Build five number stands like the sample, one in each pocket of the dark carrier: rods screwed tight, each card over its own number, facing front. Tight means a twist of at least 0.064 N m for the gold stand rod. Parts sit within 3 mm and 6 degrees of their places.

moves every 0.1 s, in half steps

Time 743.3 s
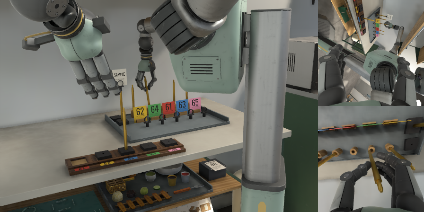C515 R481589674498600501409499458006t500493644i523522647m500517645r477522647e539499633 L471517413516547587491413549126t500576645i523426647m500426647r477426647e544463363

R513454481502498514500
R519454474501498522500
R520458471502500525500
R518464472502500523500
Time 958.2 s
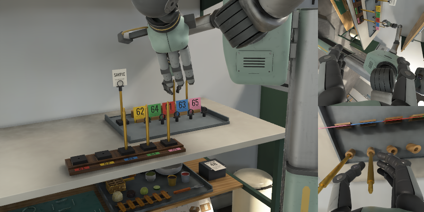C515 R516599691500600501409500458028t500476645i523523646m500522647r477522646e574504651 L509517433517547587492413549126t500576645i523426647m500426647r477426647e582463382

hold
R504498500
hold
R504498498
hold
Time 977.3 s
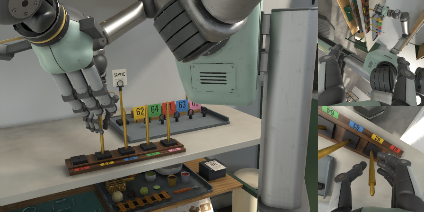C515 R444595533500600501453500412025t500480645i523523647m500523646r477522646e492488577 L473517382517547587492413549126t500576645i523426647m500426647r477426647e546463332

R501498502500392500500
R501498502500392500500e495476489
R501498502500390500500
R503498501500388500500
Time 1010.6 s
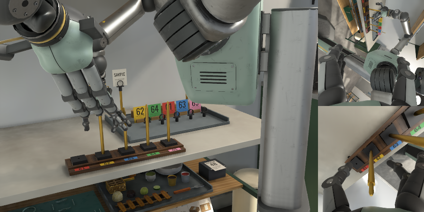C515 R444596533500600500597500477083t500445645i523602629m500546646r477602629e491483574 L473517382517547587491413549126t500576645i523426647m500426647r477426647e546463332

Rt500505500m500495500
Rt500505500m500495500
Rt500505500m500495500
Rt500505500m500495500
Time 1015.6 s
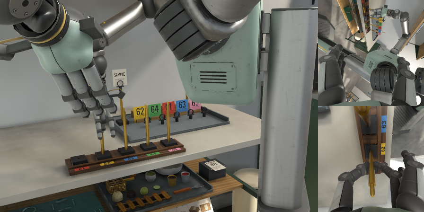C515 R444596533500600500532500405005t500489644i523578645m500512645r477577645e492489577 L473517382517547587492413549126t500576645i523426647m500426647r477426647e546463332

R503498501500602500500e502516504
R503498501500602500500
R504498500500600500500
R504498500500598500500
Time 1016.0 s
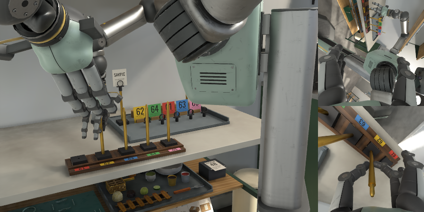C515 R444596533500600500458500409005t500489644i523578645m500512645r477577645e493494579 L473517382517547587492413549126t500576645i523426647m500426647r477426647e546463332

R503498501500588500500e497512499
R503498501500570500500
R502500499500550500500
R504500500500530500500
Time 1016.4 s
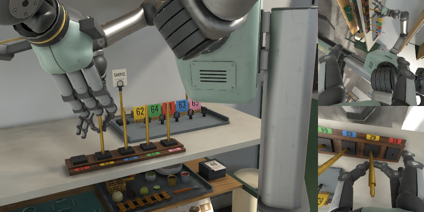C515 R444596532500600500418500443005t500489644i523578645m500512645r477577645e493496579 L473517382517547587491413549126t500576645i523426647m500426647r477426647e546462332

R503500501500516500500e499496498
hold
hold
hold
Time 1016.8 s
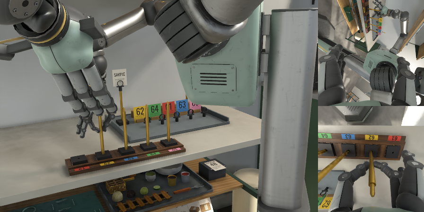C515 R444596532500600500414500449005t500489644i523578645m500512645r477577645e493496579 L473517382517547587492413549126t500576645i523426647m500426647r477426647e546464332

hold
Rt500522488m500466479
Rt500508497m500487495
Rt500499500m500500501
Rm500501500
R503500501
Rt500500499m500500499
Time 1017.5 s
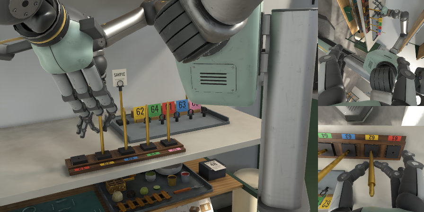C515 R444596532500600500414500449010t500487644i523578645m500514646r477577645e493495579 L473517382517547587491413549126t500576645i523426647m500426647r477426647e546464332

Rt500498499m500502499
Rt500492500i500508496m500507500r500508496
Rt500487500i500514492m500511500r500514492
Rt500489501i500516491m500508501r500514492
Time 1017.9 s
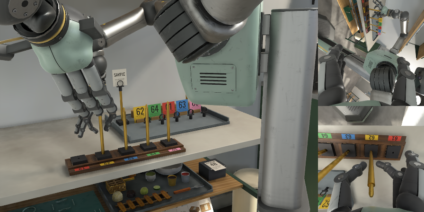C515 R444596532500600500414500449025t500479644i523587640m500522646r477586640e493496579 L473517382517547587491413549126t500576645i523426647m500426647r477426647e546464332

Rt500494501i500515490r500513492
Ri500511491r500510494
Ri500505495r500508494
Ri500504496r500506495
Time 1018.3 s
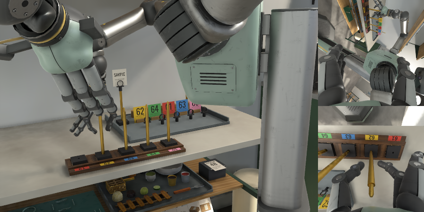C515 R444596532500600500414500449031t500475645i523597634m500524646r477599632e493495579 L473517382517547587491413549126t500576645i523426647m500426647r477426647e546464332

Ri500505495
Ri500506495
hold
Ri500503497r500504496
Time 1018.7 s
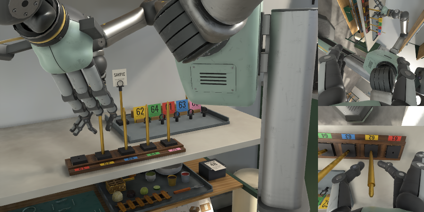C515 R444596532500600500414500449031t500475645i523601631m500524646r477599633e493495579 L473517382517547587491413549126t500576645i523426647m500426647r477426647e546464332

Ri500502498
R502498504
hold
Ri500501499
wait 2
Rt500504500m500497500
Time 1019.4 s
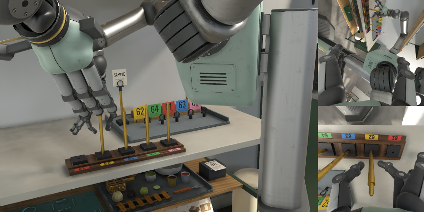C515 R444596533500600500414500449031t500475645i523602629m500524646r477598633e493495579 L473517382517547587492413549126t500576645i523426647m500426647r477426647e546464332

Rt500505500m500495500
Rt500505500
Rt500505500m500495500
Rt500505500m500495500
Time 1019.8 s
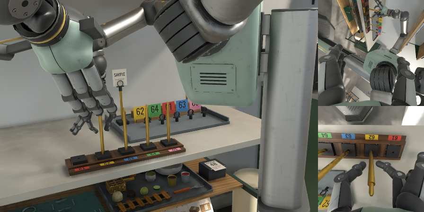C515 R444596533500600500414500449022t500480645i523602629m500519646r477598633e493495579 L473517382517547587491413549126t500576645i523426647m500426647r477426647e546464332

Rt500505500m500495500
Rt500505500m500495500
Rt500505500m500495500
Rt500505500m500495500
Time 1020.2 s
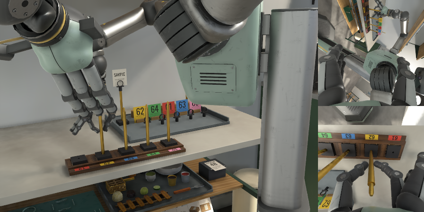C515 R444596533500600500414500449011t500485645i523602629m500514647r477598633e493495579 L473517382517547587491413549126t500576645i523426647m500426647r477426647e546464332

Rt500505500m500500499
Rt500506497m500491496r500504497
Rt500517491i500495504m500473485r500501499
Rt500527484i500494505m500459473r500498502
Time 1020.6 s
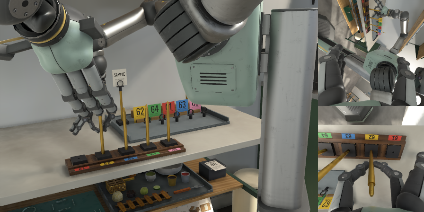C515 R444596533500600500414500449006t500488644i523600631m500512646r477600632e493495579 L473517382517547587491413549126t500576645i523426647m500426647r477426647e546464332

Rt500529481i500494505m500456468r500494505
Rt500529482i500494505r500494505
Rt500527484i500494505m500460472r500494505
Rt500521489i500493505m500466480r500493505
